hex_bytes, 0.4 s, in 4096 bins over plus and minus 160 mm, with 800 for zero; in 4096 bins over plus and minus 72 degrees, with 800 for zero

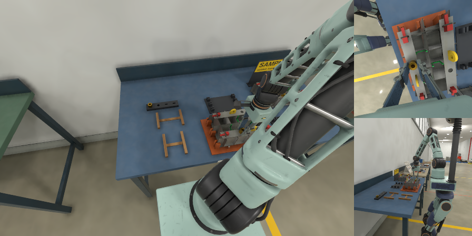R 311 601 375, 0 100 0, -18 0 98, 26. Base. Camera 728, 0 81 59, 100 0 0

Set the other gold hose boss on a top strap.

80A80579C800800800BD0800800800
